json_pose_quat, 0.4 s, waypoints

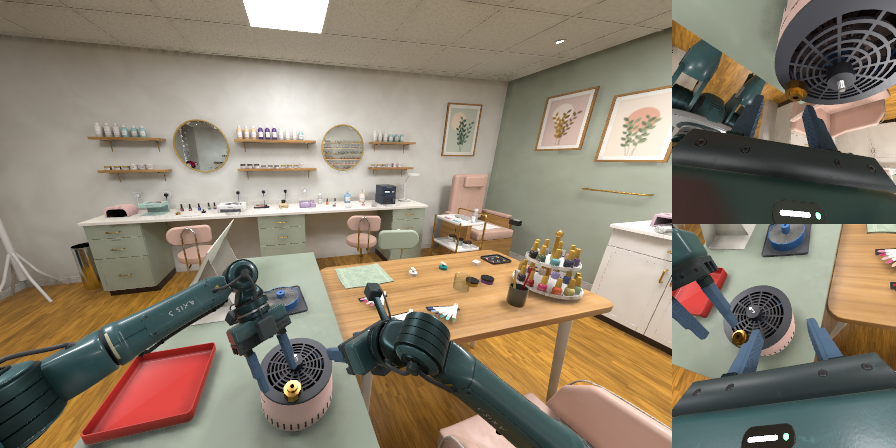R 499 -28 181, 62 46 -64, 59 -80 0, 60. L 470 109 143, -35 -40 -85, 72 -70 3, 54. Base. Head -1 16. Camera 123 -1 555, 96 -1 -28, -2 -100 0
{"right": {"position": [0.499, -0.028, 0.181], "rotation": [0.133, -0.859, -0.283, -0.405], "gripper": 0.060}, "left": {"position": [0.470, 0.109, 0.143], "rotation": [0.122, 0.887, 0.371, -0.248], "gripper": 0.054}, "base": [0.000, 0.000, 0.000], "head": [-0.015, 0.286]}

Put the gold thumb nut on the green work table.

{"right": {"position": [0.499, -0.027, 0.181]}, "left": {"position": [0.476, 0.090, 0.149], "rotation": [0.145, 0.855, 0.404, -0.291]}}
